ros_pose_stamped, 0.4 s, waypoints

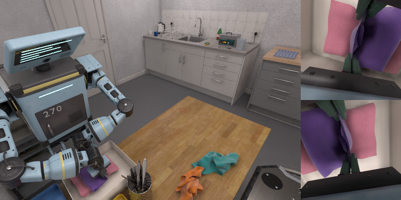R 395 3 792, -10 14 -98, 4 99 14, 4. L 284 6 797, 6 13 -99, -2 -99 -13, 3. Base. Camera 1001 -199 1651, -59 60 -54, 73 68 -4
right_pose: {position: {x: 0.3954, y: 0.0029, z: 0.7922}, orientation: {x: -0.014, y: -0.996, z: -0.069, w: 0.052}}
right_gripper: {position: 0.0044}
left_pose: {position: {x: 0.2844, y: 0.0064, z: 0.7966}, orientation: {x: -0.997, y: 0.012, z: -0.028, w: 0.067}}
left_gripper: {position: 0.0029}
base: {forward: 0.0000, left: 0.0000, turn_left: 0.000}

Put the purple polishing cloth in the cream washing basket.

right_pose: {position: {x: 0.3986, y: 0.0113, z: 0.8042}, orientation: {x: -0.020, y: -0.990, z: -0.127, w: 0.051}}
right_gripper: {position: 0.0316}
left_pose: {position: {x: 0.2833, y: 0.0135, z: 0.8066}, orientation: {x: -0.991, y: 0.008, z: -0.025, w: 0.129}}
left_gripper: {position: 0.0316}
base: {forward: 0.0000, left: -0.0002, turn_left: 0.000}
